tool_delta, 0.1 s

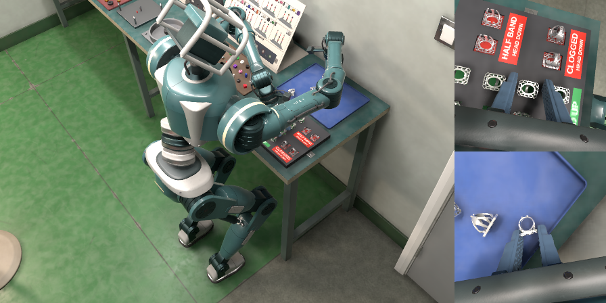R 328 1321 1428, 2 99 17, 6 -17 98, 22. L 118 1303 1123, 34 83 -44, -79 0 -62, 36. Base. Camera 1343, -5 78 62, 100 7 0

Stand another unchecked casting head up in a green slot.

R500500500500500500496 L501500499500500500507 B500500500
